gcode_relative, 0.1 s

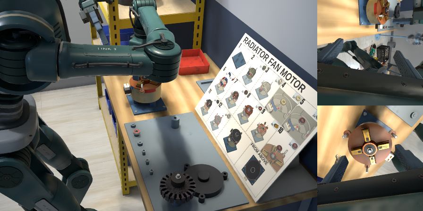R 394 32 136, 0 0 -100, -71 -70 0, 103. L 289 247 178, 19 -79 -59, -24 -62 75, 110. Base. Camera 139 -965 711, 24 78 -57, 96 -29 1

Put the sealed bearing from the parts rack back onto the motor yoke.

T1 G91 G1 X-1.9 Y-2.4 Z6.0 A0.0 B0.1 C1.1 S87.6
